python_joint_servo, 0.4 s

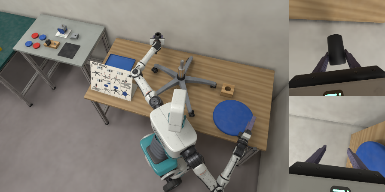R joints 13 41 -4 123 53 -33 88, 578 -201 267, 86 50 0, 0 0 -100, 90. L joints 107 95 -97 72 -135 50 46, 433 879 262, 47 74 -47, -84 54 0, 62. Torso joints 236. Base. Camera -278 -463 1806, 17 47 -87, 88 -47 -9
right.servo_j([0.220, 0.715, -0.078, 2.149, 0.931, -0.574, 1.536])
right.gripper.move(0.090)
left.servo_j([1.876, 1.652, -1.697, 1.251, -2.359, 0.869, 0.809])
left.gripper.move(0.062)
torso.move(0.236)
base.move(0.000, 0.000, 0.000)

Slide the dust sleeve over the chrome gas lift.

right.servo_j([0.219, 0.715, -0.078, 2.149, 0.932, -0.573, 1.536])
left.servo_j([1.931, 1.623, -1.566, 1.349, -2.288, 1.013, 0.661])
left.gripper.move(0.052)
